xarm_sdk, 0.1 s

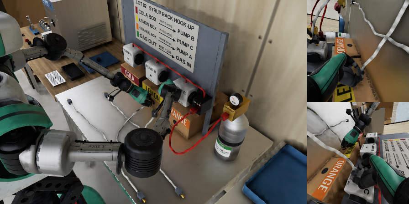R 631 -101 231, 65 0 -76, 0 100 0, 7, tips 20 31 124, 16 61 125, 7 45 63, -10 43 56, -22 42 51. L 626 94 59, 64 2 -77, -3 100 0, 7, tips 16 -31 124, 15 -61 125, 7 -45 63, -10 -43 56, -22 -42 50. Base. Camera 67 -695 944, 45 59 -67, 79 -61 -1
right.set_servo_cartesian([631.0, -101.0, 231.3, 179.8, 40.5, -180.0])
right.set_gripper_position(58)
right.move_thumb(19.9, 31.4, 123.6)
right.move_index(15.7, 60.9, 125.0)
right.move_middle(6.8, 45.0, 62.6)
right.move_ring(-10.5, 43.2, 55.7)
right.move_little(-22.0, 41.7, 50.9)
left.set_servo_cartesian([626.3, 93.9, 58.5, -179.8, 39.7, -178.0])
left.set_gripper_position(60)
left.move_thumb(16.1, -31.1, 123.8)
left.move_index(15.5, -60.9, 125.1)
left.move_middle(6.8, -44.7, 63.1)
left.move_ring(-10.1, -42.6, 55.6)
left.move_little(-22.1, -41.8, 50.5)
base.move(0.0, 0.0, 0.0)

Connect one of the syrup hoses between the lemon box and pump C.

right.set_servo_cartesian([635.4, -101.9, 230.3, 179.9, 40.7, -180.0])
right.set_gripper_position(0)
right.move_thumb(19.7, 71.4, 102.6)
right.move_index(23.6, 21.5, 101.9)
right.move_middle(6.8, 45.0, 62.5)
right.move_ring(-10.7, 43.6, 55.4)
right.move_little(-21.4, 41.0, 51.1)
left.set_servo_cartesian([627.9, 93.9, 57.8, -179.8, 39.6, -178.0])
left.set_gripper_position(0)
left.move_thumb(21.0, -71.0, 102.3)
left.move_index(24.4, -21.2, 102.0)
left.move_middle(6.8, -44.8, 63.1)
left.move_ring(-10.5, -42.1, 56.2)
left.move_little(-21.7, -41.9, 50.3)
base.move(0.2, 0.0, 0.0)
